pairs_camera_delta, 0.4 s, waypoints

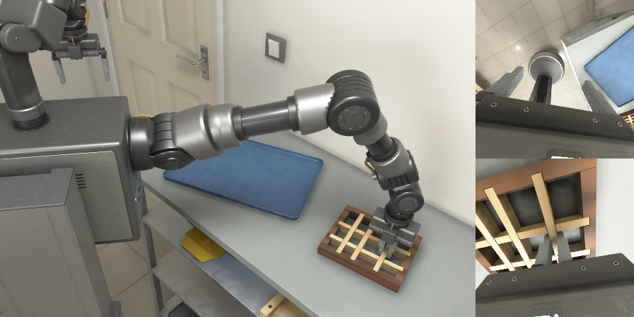R 391 245 1157, -1 78 62, 82 36 -44, 11. L -432 -228 1238, -1 78 62, 99 -8 11, 110. Base. Camera 938, 1 -78 -62

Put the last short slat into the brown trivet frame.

R: position x=+0 y=+0 z=+0 grip=+15 | L: position x=+0 y=+0 z=+0 | base forward=+0 left=+0 turn_left=+0.0
